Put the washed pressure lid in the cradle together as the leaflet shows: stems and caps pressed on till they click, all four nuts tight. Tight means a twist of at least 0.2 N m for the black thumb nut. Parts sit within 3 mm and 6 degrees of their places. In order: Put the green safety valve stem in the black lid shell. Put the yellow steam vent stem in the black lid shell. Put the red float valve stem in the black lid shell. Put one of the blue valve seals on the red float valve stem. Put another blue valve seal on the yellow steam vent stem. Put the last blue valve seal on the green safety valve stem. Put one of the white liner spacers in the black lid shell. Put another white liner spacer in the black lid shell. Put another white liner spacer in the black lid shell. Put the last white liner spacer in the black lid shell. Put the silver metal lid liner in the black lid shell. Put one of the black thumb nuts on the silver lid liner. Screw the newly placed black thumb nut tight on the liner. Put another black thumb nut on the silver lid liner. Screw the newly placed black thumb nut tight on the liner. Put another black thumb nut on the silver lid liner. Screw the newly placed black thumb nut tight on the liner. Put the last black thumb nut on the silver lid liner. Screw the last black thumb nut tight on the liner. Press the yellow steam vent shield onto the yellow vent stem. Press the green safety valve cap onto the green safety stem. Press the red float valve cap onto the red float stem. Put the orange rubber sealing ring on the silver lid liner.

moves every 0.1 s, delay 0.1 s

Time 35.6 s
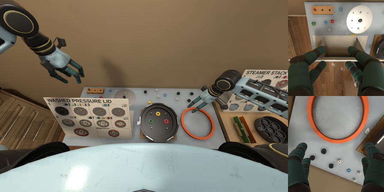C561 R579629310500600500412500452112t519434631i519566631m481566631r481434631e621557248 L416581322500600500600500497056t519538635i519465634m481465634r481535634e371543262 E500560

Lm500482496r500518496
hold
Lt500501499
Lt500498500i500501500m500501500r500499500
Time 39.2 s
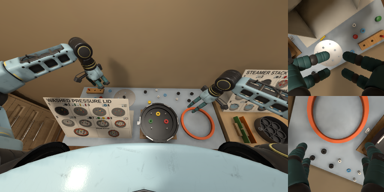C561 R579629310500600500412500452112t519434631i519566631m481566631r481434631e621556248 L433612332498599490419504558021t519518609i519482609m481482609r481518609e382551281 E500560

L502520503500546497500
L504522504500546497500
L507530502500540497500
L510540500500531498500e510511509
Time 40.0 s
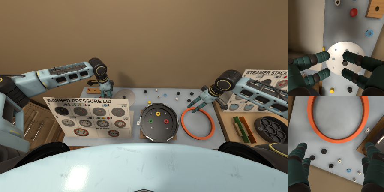C561 R579629310500600500412500452112t519434631i519566631m481566631r481434631e621556248 L438639331495599490491509599020t519518609i519482609m481482609r481518609e388560285 E500560

L511546483
L508535486500499500500
L505522491
hold
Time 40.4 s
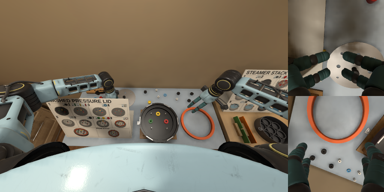C561 R579629310500600500412500452112t519434631i519566631m481566631r481434631e621556248 L443654326496599490491510599020t519518609i519482609m481482609r481518609e392568286 E500560

hold
hold
hold
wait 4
Le501495503
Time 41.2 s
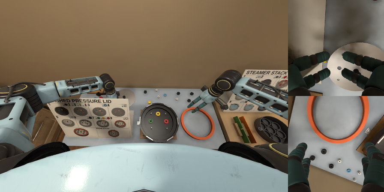C561 R579629310500600500412500452112t519434631i519566631m481566631r481434631e621556248 L443656326496599490491510599020t519518609i519482609m481482609r481518609e392569286 E500560

Le503485509
Le507476515
Le510469518
Le513467519
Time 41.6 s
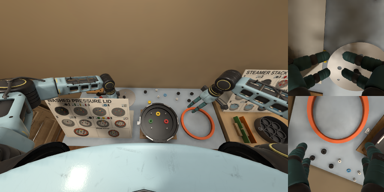C561 R579629310500600500412500452112t519434631i519566631m481566631r481434631e621557248 L443656326496599490491509599020t519518609i519482609m481482609r481518609e393565289 E500560

L499499499e515466518
Le519466518
Le523466518
Le522472515
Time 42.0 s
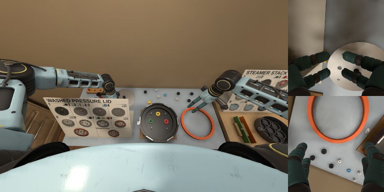C561 R579629310500600500412500452112t519434631i519566631m481566631r481434631e621557248 L443656325496599490491509599020t519518609i519482609m481482609r481518609e398553295 E500560

L498499500
hold
hold
hold
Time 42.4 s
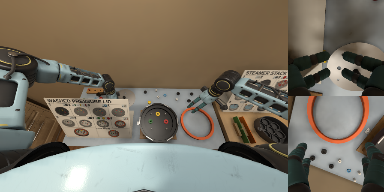C561 R579630310500600500412500452112t519434631i519566631m481566631r481434631e621557248 L443657326496599490490510599020t519518609i519482609m481482609r481518609e403547298 E500560

L500501494
L500503489500501500500
L500507484e493509496
L501511481e489515493
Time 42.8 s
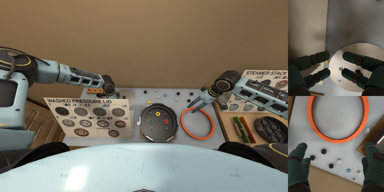C561 R579630310500600500412500452112t519434631i519566631m481566631r481434631e621557248 L443657324495599490491509599020t519518609i519482609m481482609r481518609e403547298 E500560

L500515481e491520494
L500517483e491520493
L500518487e495520495
L500516491e496518495
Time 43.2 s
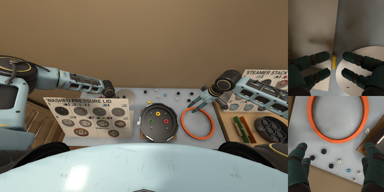C561 R579629310500600500412500452112t519434631i519566631m481566631r481434631e621556248 L443662318495599490491510599020t519518609i519482609m481482609r481518609e400552296 E500560

L500513495e499514497
L500508498e500511498
L500504499e499507498
Le498504498
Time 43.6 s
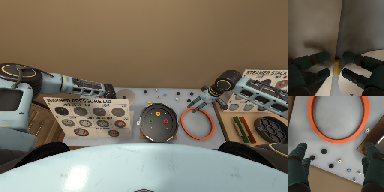C561 R579629310500600500412500452112t519434631i519566631m481566631r481434631e621557248 L443666316495599490491510599020t519518609i519482609m481482609r481518609e399557295 E500560

hold
L499500498
hold
Lt500496500i500504500m500504500r500496500
L499502499t500498499i500503498m500503498r500497498
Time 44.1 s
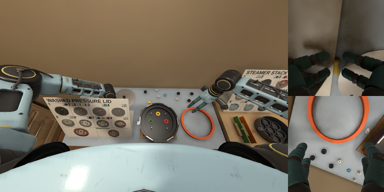C561 R579629310500600500412500452112t519434631i519566631m481566631r481434631e621556248 L443666316495599490491510599020t519518609i519482609m481482609r481518609e399558295 E500560

L499504499t500497500i500503500m500503500r500497500
Lt500498499i500504498m500504498r500496498
Lt500500501i500499501m500499501r500501501
L499500499t500497499i500504498m500504498r500496498
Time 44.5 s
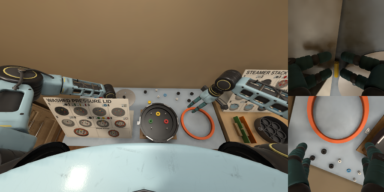C561 R579629310500600500412500452112t519434631i519566631m481566631r481434631e621556248 L443668316495599490491510599013t519515608i519486608m481486608r481514608e399559295 E500560

Lt500500501i500499501m500499501r500501501
hold
hold
Li500499501
hold
L500501499
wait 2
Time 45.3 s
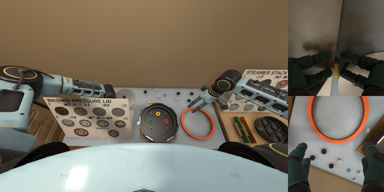C561 R579629310500600500412500452112t519434631i519566631m481566631r481434631e621556248 L443668316495599490491510599013t519515609i519485609m481485609r481515609e399559295 E500560

L499501499
Lt500495500i500505500m500504500r500496500
hold
Lt500495500i500505500m500505500r500495500
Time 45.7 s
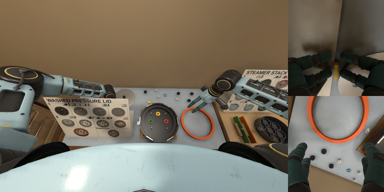C561 R579629310500600500412500452112t519434631i519566631m481566631r481434631e621556248 L443668316495599490491510599011t519514609i519486609m481486609r481514609e399559295 E500560

Lt500495500i500505500m500505500r500496500
Lt500495500i500505500m500504500r500496500
Lt500496500i500505500m500500501r500501500
Lt500500499i500501499m500501499r500498499
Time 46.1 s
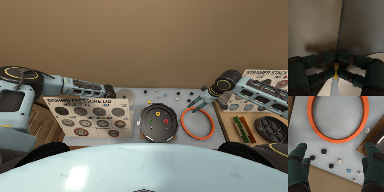C561 R579629310500600500412500452112t519434631i519566631m481566631r481434631e621556248 L443668316495599490491510599000t519507609i519492609m481491609r481510609e399559295 E500560

L499501499
Lr500498499
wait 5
L500501499
hold
hold
hold
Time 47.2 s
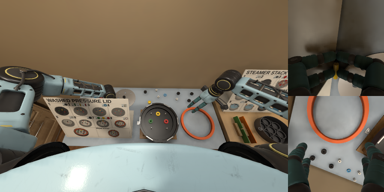C561 R579629310500600500412500452112t519434631i519566631m481566631r481434631e621557248 L443669316496599490491510599000t519507609i519493609m481491608r481509608e399559295 E500560

L499498499
L499496499e496501497
L500494500e495503496
L500492500t500499499m500502499e494503495
L500490501i500501499e495502496
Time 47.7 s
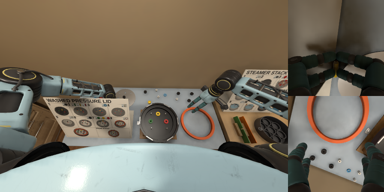C561 R579629310500600500412500452112t519434631i519566631m481566631r481434631e621556248 L443667316495599490491510599000t519507609i519493609m481492608r481508608e398560294 E500560

L500489502r500499500e495501496
L500492502t500499500
hold
hold
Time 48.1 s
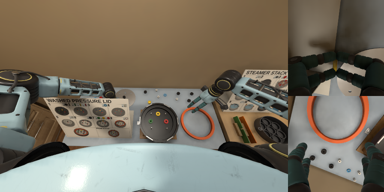C561 R579629310500600500412500452112t519434631i519566631m481566631r481434631e621557248 L443664317495599490491510599000t519507608i519493608m481493608r481508608e396560292 E500560

hold
L498499499495500499500
L497500498490501499500t500501500i500499500m500499501r500501500
L496502498487501498500t500505500i500496500m500496501r500504500
